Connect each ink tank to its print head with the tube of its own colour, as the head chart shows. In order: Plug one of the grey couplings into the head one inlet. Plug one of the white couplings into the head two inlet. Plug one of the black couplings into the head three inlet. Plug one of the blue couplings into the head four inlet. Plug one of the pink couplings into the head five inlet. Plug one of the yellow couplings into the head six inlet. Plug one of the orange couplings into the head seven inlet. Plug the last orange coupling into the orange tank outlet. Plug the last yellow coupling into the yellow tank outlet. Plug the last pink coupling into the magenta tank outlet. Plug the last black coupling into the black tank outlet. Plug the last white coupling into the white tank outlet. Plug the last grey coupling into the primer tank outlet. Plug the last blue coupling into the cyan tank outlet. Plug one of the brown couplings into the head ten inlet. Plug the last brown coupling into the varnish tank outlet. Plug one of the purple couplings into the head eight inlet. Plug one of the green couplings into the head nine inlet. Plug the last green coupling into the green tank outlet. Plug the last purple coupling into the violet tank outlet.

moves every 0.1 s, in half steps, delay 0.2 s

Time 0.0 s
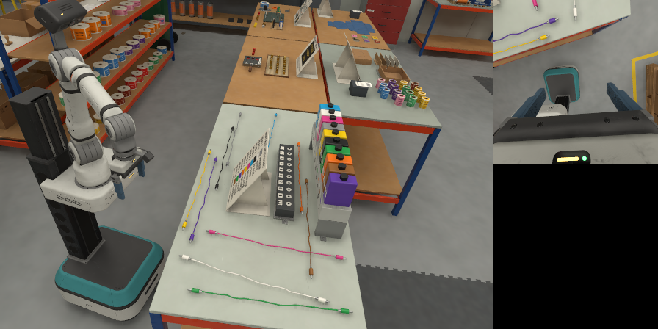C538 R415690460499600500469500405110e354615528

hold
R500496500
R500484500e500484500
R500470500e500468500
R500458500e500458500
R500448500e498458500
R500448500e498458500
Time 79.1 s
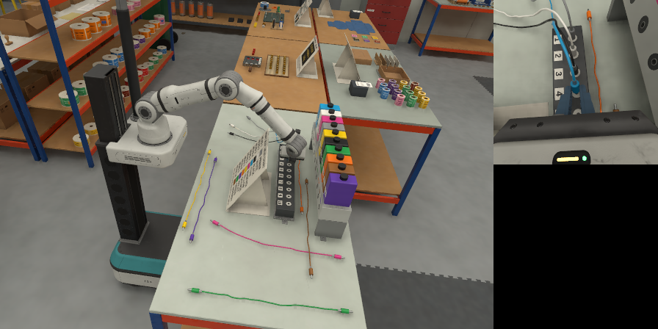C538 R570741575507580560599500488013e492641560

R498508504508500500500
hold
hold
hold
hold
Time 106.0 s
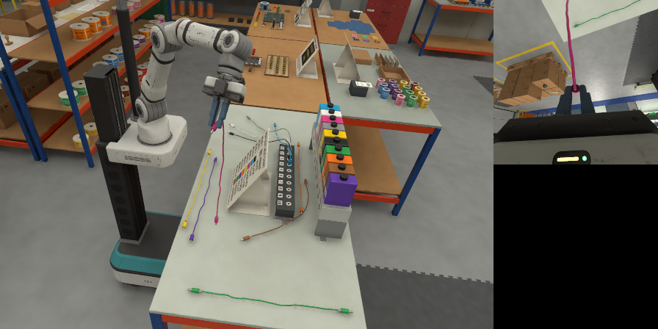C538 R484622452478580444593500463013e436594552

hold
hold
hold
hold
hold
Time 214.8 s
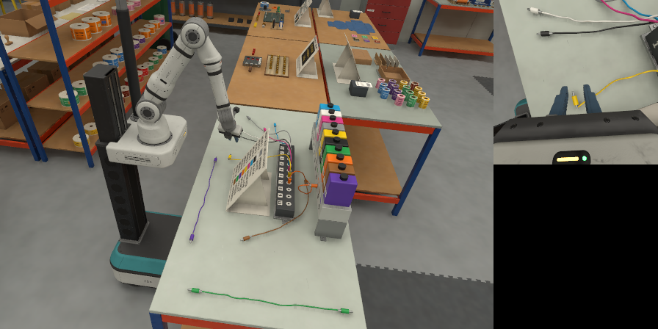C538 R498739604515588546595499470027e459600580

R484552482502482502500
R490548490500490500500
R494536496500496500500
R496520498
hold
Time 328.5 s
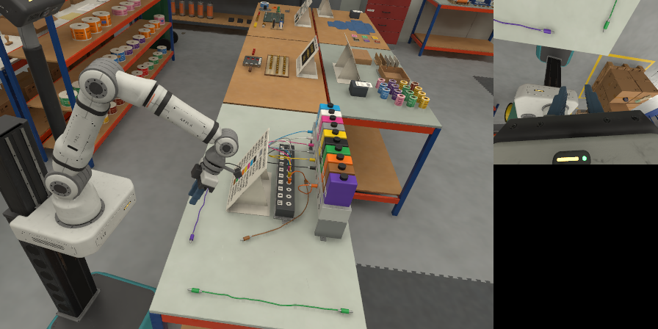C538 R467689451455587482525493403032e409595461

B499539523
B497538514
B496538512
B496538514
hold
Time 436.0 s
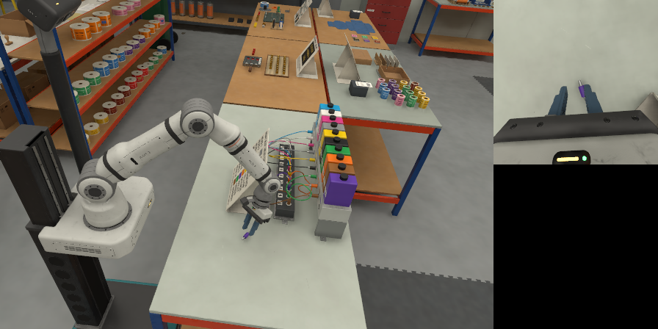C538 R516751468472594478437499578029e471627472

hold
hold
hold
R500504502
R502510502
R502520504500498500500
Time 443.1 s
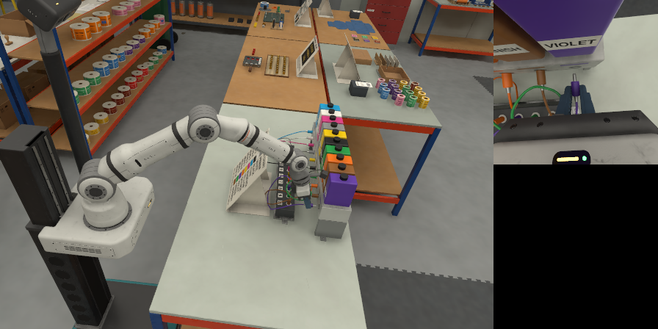C538 R577731486535593495488499401013e474634475

hold
hold
R502500498
R504500496
R506500494
R506500496
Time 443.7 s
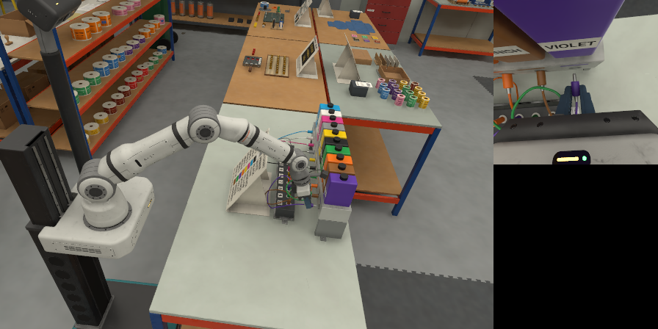C538 R578731486535593495488500401013e475634474

R506500498
R506500500
R506498498
R504498498
R504500498
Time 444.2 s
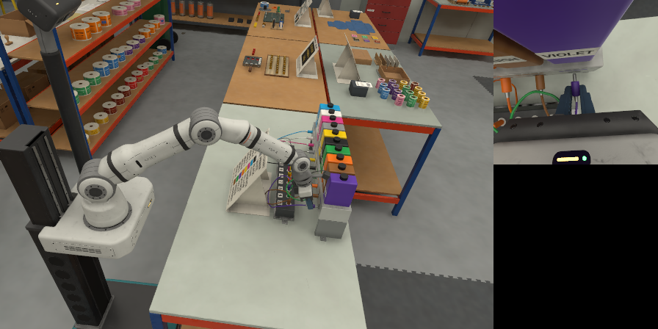C538 R579731486535593495488499401013e476636474

R506500500
R506500500
R506500498
R506500498
R506500498
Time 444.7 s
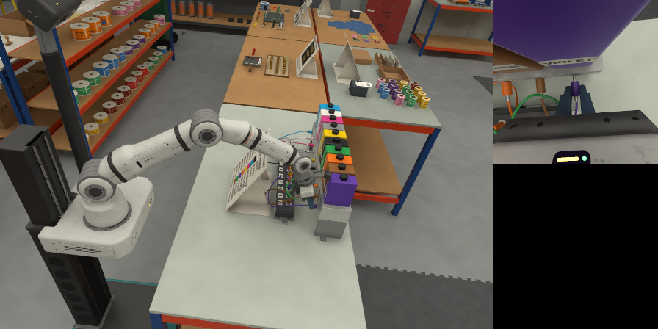C538 R581731485535594495488500401013e476637474

R508500498
R510500498
R508500498
R508500498
R510500496
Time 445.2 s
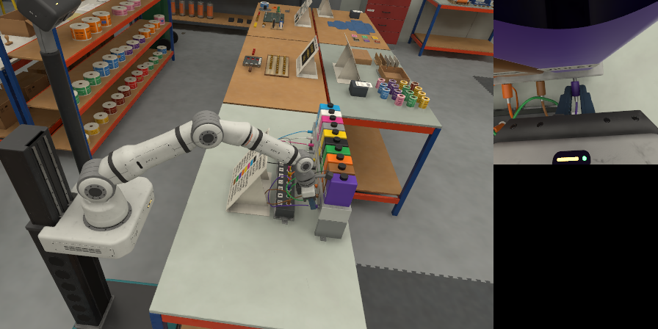C538 R582731485535594495488500401013e477639474

R512500496
R514500496
R516502496
hold
hold
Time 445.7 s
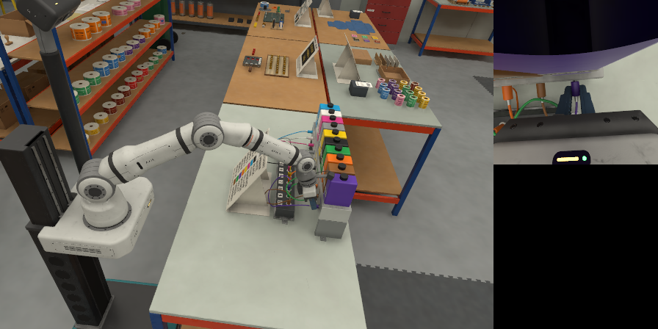C538 R583731485534594496488500401013e478640474

R504500498
R502500498
R500500500
R498500500
hold
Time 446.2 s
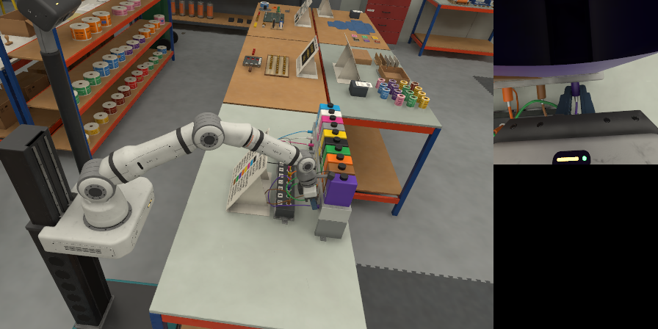C538 R583731485535594496488500401013e478640474

hold
R498500500500500500515
R498500500500500500511
hold
hold
hold
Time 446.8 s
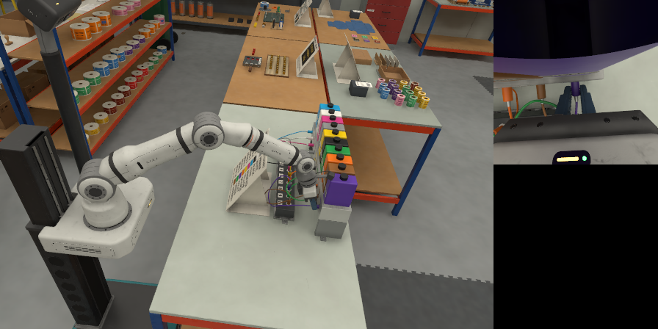C538 R583731485535593495488500401024e477639474

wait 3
R496490500
R490478500
R482458495500498502500
R476440491500496502500
R471428481500494502500
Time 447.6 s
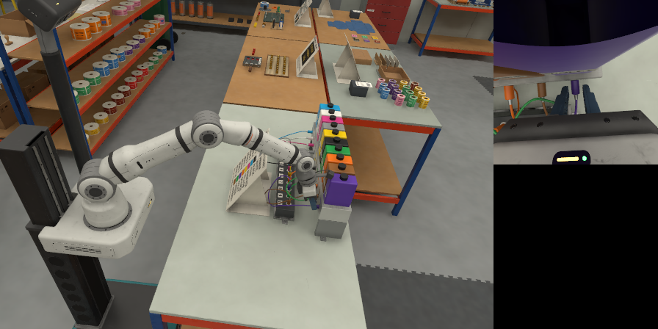C538 R582728485535593495488500401024e475635474

R465422475500490502540
R461422469500486504540
R461424467500484504540
R465424467500484504540
R465424469500482504540
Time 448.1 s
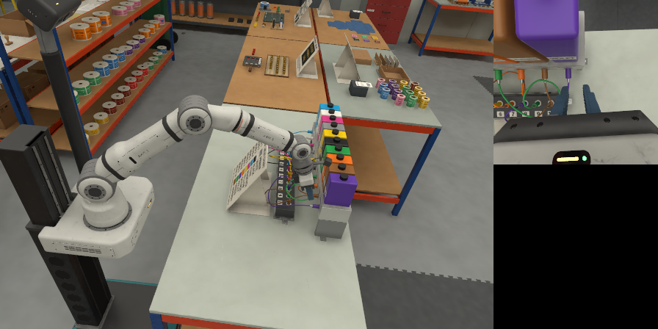C538 R573708479533594499498499400034e465619468

R465422467500478502540
R465422467500476502540
R467426471500478502540
R471438477500480502535
R478456485500486500500
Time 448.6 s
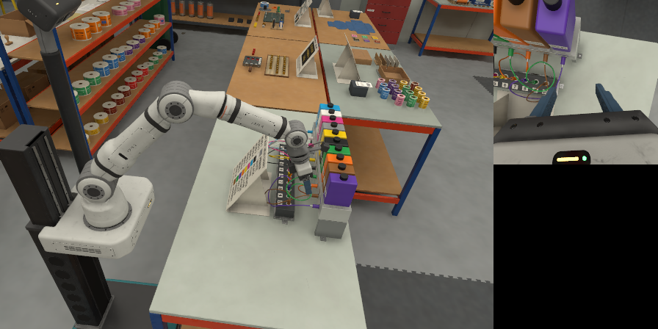C538 R563687470531595505517500401079e454607462

R486474492500492500500
R492488496
hold
R500500500500500500500
hold
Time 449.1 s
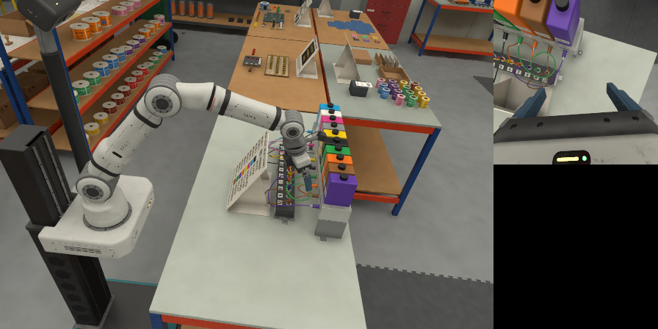C538 R559679467531595508526500403110e449604461

hold
hold
hold
hold
hold
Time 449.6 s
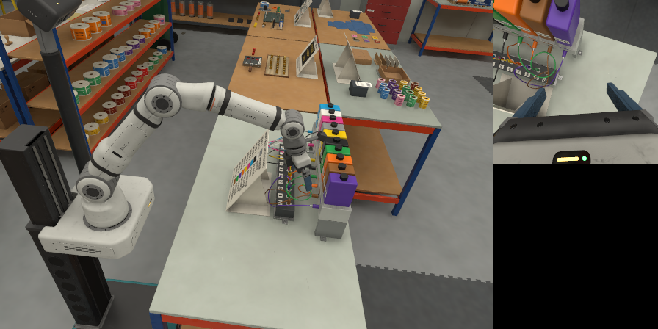C538 R559679468531595508526500404110e450604461

hold
hold
hold
hold
hold
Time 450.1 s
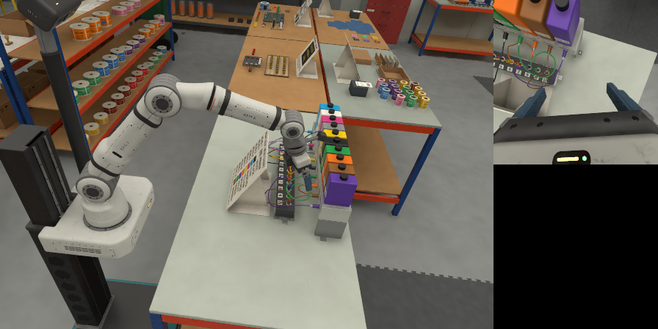C538 R559679468531595508526500404110e450604461

done
